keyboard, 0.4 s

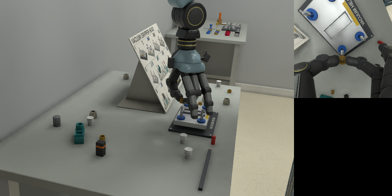R 136 394 1019, 2 100 -3, 53 -3 -84, 11, tips 0 -19 157, 30 94 176, 0 15 160, -30 95 176. Base. Camera 488, 2 35 93, 100 -5 0

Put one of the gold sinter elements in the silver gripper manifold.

> f2 x11
